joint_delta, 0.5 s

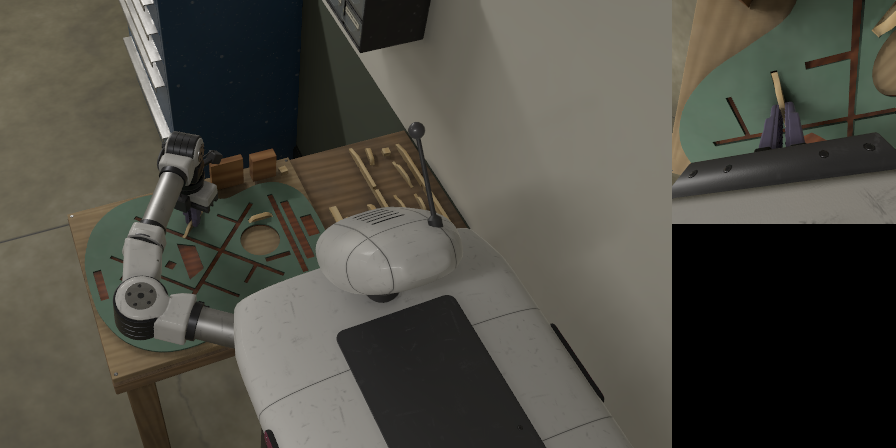R joints -65 97 86 99 83 93 11, 740 133 23, 0 0 -100, -71 -70 0, 6. Torso joints 581. Base. Camera -342 364 1404, 54 -30 -78, -40 -91 7

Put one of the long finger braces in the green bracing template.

R501498502500502498500494 B500500500
